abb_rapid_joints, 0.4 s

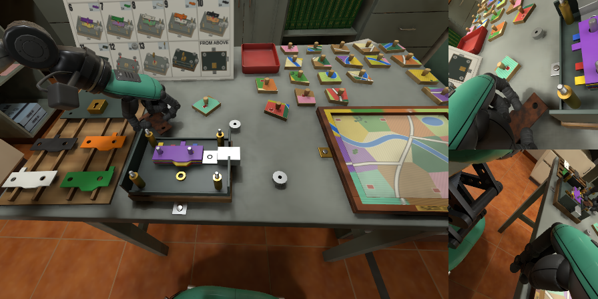R joints 9 51 40 142 116 -111 -41, 296 -260 852, -1 0 -100, -2 100 0, 0, tips 15 59 118, 24 48 125, 5 40 120, -10 42 60, -21 41 54. L joints 104 76 -83 119 99 -56 -15, 511 198 806, 1 -1 -100, -56 83 -1, 15, tips 17 -26 106, 17 -66 107, 6 -45 63, -10 -43 55, -22 -42 51. Torso joints 97. Base. Head 6 34. Camera 231 10 1108, 59 9 -80, 10 -99 -4
T_ROB_R: MoveAbsJ [9.0,51.0,40.1,142.2,115.7,-110.7,-41.2], vmax, fine, tool0;
T_ROB_R: g_MoveTo 0.0;
T_ROB_R: Set_thumb [14.7,59.3,117.8];
T_ROB_R: Set_index [24.0,47.6,124.7];
T_ROB_R: Set_middle [5.1,39.6,119.8];
T_ROB_R: Set_ring [-9.8,41.5,59.8];
T_ROB_R: Set_little [-20.9,41.0,53.9];
T_ROB_L: MoveAbsJ [104.4,76.0,-82.6,119.3,99.2,-56.0,-15.4], vmax, fine, tool0;
T_ROB_L: g_MoveTo 14.6;
T_ROB_L: Set_thumb [17.3,-25.8,106.4];
T_ROB_L: Set_index [17.4,-66.2,106.9];
T_ROB_L: Set_middle [6.4,-44.7,63.0];
T_ROB_L: Set_ring [-10.1,-43.2,55.5];
T_ROB_L: Set_little [-21.8,-41.6,50.7];
Set_torso [96.6];
Set_base [0.0,0.0,0.0];
Set_head [6.3,33.9];

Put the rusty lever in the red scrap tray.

T_ROB_R: Set_thumb [15.9,54.9,119.9];
T_ROB_R: Set_index [22.0,43.5,122.9];
T_ROB_R: Set_middle [6.0,44.7,122.9];
T_ROB_R: Set_ring [-9.9,41.5,60.0];
T_ROB_R: Set_little [-21.1,41.0,53.5];
T_ROB_L: MoveAbsJ [104.6,75.9,-82.4,119.4,99.3,-56.3,-15.1], vmax, fine, tool0;
T_ROB_L: g_MoveTo 0.0;
T_ROB_L: Set_thumb [16.3,-33.8,102.4];
T_ROB_L: Set_index [18.6,-58.1,104.1];
T_ROB_L: Set_middle [6.4,-44.7,62.9];
T_ROB_L: Set_ring [-10.3,-43.5,55.2];
T_ROB_L: Set_little [-21.4,-41.6,50.7];
Set_base [-0.1,0.0,0.0];
